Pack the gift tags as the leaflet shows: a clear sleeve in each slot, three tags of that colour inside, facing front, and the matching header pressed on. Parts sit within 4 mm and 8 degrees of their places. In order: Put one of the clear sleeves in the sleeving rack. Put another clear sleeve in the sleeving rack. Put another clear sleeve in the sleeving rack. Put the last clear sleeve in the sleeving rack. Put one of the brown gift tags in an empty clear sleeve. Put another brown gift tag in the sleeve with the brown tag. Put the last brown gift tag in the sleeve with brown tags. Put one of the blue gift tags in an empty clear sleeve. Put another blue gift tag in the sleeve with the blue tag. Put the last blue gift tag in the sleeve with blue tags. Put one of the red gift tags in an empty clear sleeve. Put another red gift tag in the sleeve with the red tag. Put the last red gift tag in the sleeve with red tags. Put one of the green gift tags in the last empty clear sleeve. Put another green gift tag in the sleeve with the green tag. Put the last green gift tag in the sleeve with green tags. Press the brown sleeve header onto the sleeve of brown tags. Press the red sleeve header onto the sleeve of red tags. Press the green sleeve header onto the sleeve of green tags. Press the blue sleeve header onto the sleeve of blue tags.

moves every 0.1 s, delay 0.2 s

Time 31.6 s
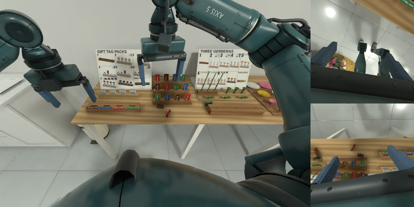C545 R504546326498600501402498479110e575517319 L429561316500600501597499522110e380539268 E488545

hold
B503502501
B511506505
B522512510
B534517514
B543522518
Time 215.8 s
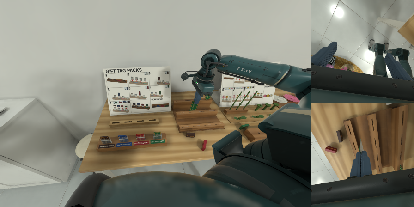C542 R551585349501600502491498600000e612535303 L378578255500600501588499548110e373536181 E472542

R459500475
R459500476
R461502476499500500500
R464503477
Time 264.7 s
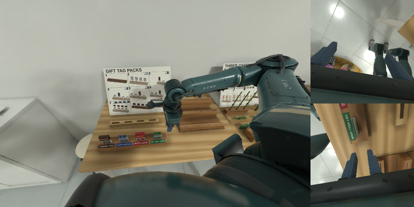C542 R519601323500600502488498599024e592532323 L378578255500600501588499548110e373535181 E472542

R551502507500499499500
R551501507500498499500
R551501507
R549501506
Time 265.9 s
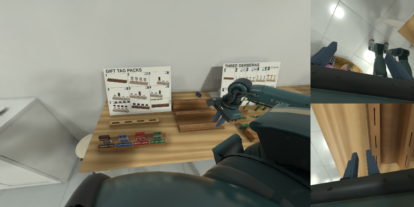C542 R582605332500600501482499598019e624541270 L378578255500600501588499548110e373535181 E472542

R552506509e501501490
R552506509500498500500e500501495
R551507509500498500500e500501499
R550507510500498499500e500499504
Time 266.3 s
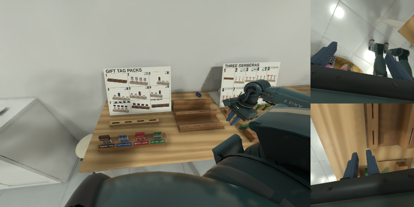C542 R603608336501600502479498598019e625541264 L378578255500600501588499548110e373535181 E472542

R548508509500498499500e499503507
R535509507
R522512504
R515514502
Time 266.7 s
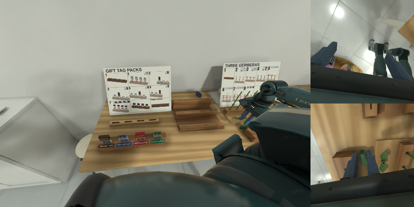C542 R622610340500600502477498597019e625542265 L378577255500600501588499548110e373535181 E472542

R513512501
R508508501
hold
hold
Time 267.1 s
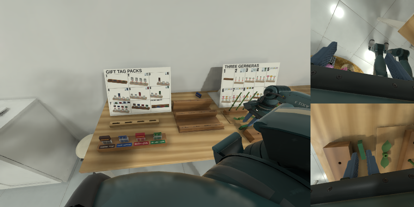C542 R632618341501600502476498597019e624543268 L378579255500600501588499548110e373535180 E472542

hold
R500505500
R500510500
R499513500
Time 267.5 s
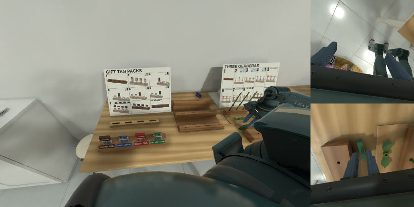C542 R633618341501600502476498597019e624543268 L378579255500600501588499548110e373535180 E472542

R499513500
R500514500
R500512500
R499507500
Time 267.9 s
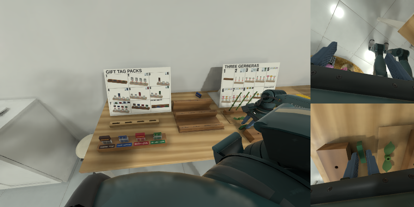C542 R633623341501600502476498597019e624543270 L378579255500600501588499548110e373535180 E472542

hold
hold
hold
R500501500500500500481
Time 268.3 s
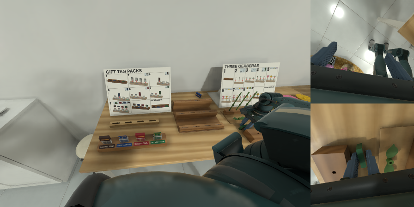C542 R632626341501600502476498597019e624543271 L378579255500600501588499548110e373535180 E472542

hold
R500500500
hold
hold
hold
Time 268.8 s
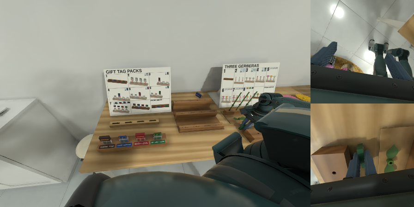C542 R632627341501600502476498597012e624543271 L378579255500600501588499548110e373535180 E472542

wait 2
R500488500e501502495
R498476500e501501490
R486465499e502498487 Le500501500
R472460498e502495487
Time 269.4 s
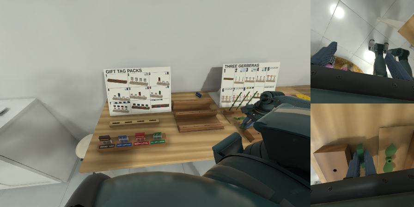C542 R632623341501600502476498597011e624543270 L378578255500600501588499548110e373535180 E472542

R459468494e502496488
R452478491499502500500e501498491
R448486488499503501500e500500494
R446487488500503501500e500499498
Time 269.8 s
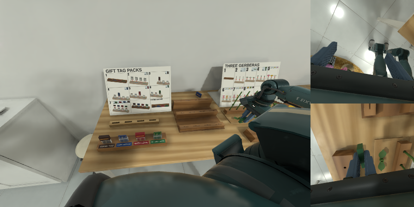C542 R620608340501600502476498597011e625541265 L378577255500600501588499548110e373535181 E472542

R447492489e500498504
R448496490499502500500e499500511
R449497492500502501500e498499515
R449498492500502501500e498498519
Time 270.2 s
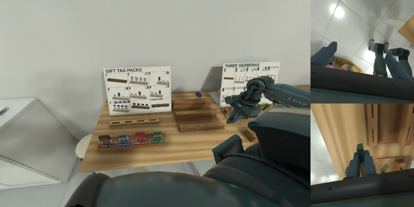C542 R598603335501600502480498598011e625541264 L378578255500600501588499548110e373535181 E472542

R450499492e497498523
R451498492499502500500e496498527
R451497492500502501500e493496532
R451497492500502501500
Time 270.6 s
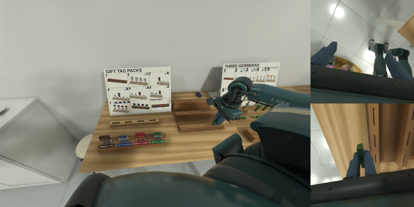C542 R576603331501600502482498598011e624541272 L378578255500600501588499548110e373536181 E472542

R450497492
R451497493500502500500
R450499492
R449499492500502501500
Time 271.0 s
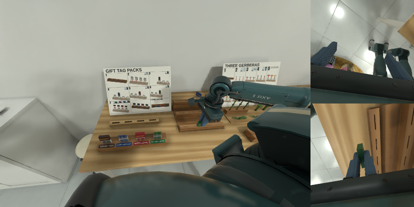C542 R556601328501600502485498599011e620538287 L378577255500600501588499548110e373535181 E472542

R448498492500502501500e467491549
R449496491e461488548 Le500497499
R451496492500502500500e457489544
R451497493e454492540
